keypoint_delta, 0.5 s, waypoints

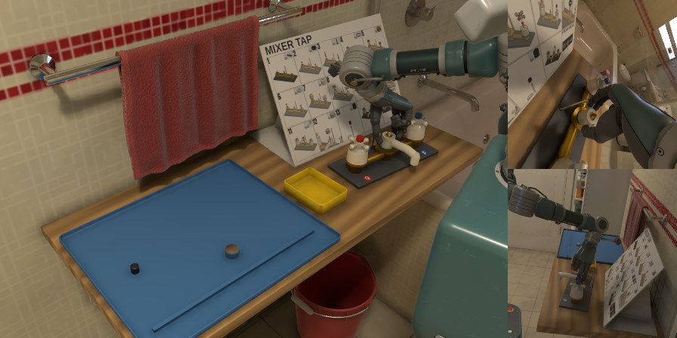R 330 624 1038, 12 98 -16, 85 -2 52, 38, tips 15 20 125, 24 73 126, 6 73 125, -10 41 66, -21 39 60. Base. Camera 698, 0 57 82, 100 -1 0

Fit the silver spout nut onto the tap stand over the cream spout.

R513444478480503534463505541t500500500i500500500m500500500r500500499l500500500 B500500500
